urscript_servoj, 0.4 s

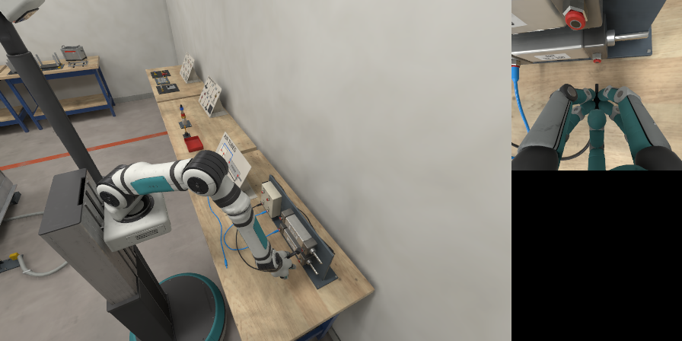R joints 41 60 98 81 26 30, 565 -299 97, 48 15 -86, -71 -51 -49, 17, tips 0 -17 146, 16 -4 147, 7 8 142, 12 -17 93, -9 -4 142. Torso joints 920. Base. Camera 223 -696 1090, 33 68 -65, 90 -43 1
servoj([0.7217, 1.0558, 1.7134, 1.4107, 0.4549, 0.5174])
rq_move(228)
set_thumb([0.000, -0.017, 0.146])
set_index([0.016, -0.004, 0.147])
set_middle([0.007, 0.008, 0.142])
set_ring([0.012, -0.017, 0.093])
set_little([-0.009, -0.004, 0.142])
set_torso([0.920])
set_base([0.000, 0.000, 0.0000])

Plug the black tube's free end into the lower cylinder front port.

servoj([0.7092, 1.1091, 1.6658, 1.4471, 0.4520, 0.4883])
rq_move(252)
set_index([0.014, -0.004, 0.146])
set_middle([-0.002, -0.001, 0.133])
set_little([0.003, 0.003, 0.133])
